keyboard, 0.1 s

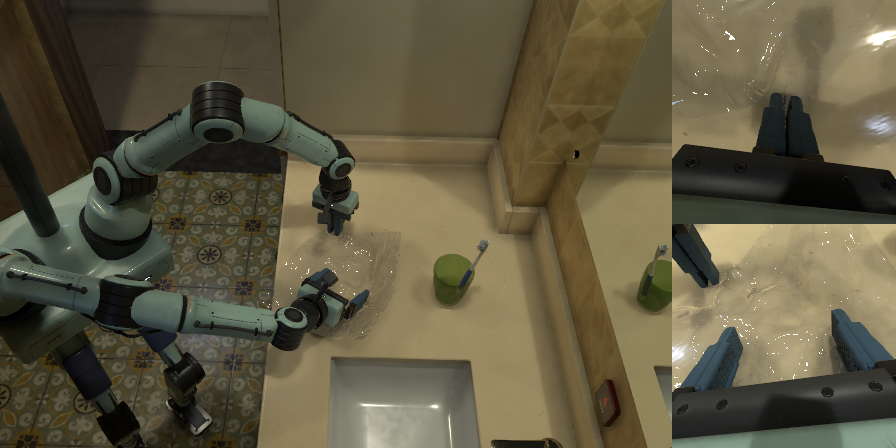R 26 1156 791, 48 45 75, 84 0 -54, 93. L 8 1164 963, 0 100 0, -89 0 46, 7. Camera 1961, 1 77 64, 100 -1 0

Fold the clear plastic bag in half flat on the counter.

L> r16 s1 z2
